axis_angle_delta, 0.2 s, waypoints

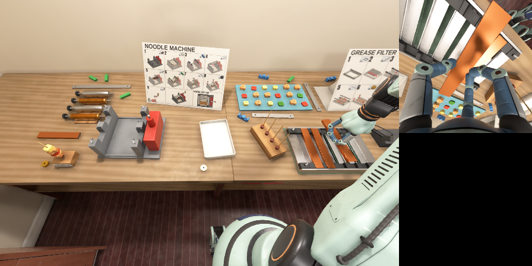R 384 -349 117, -1 -2 -100, -11 99 -2, 22, tips 0 -28 146, 5 14 140, -5 14 140. Base. Head 0 57. Camera 38 210 696, 54 0 -84, 0 -100 0

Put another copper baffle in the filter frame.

position: 0.5 -3.2 -3.5; rotation: -0.22 -0.11 -0.97 4.6; gripper: 0.7; thumb: 0.0 3.7 -2.1; index: -1.9 -2.2 -2.0; middle: 2.0 -2.1 -2.0
base: 0.0 0.0 0.0
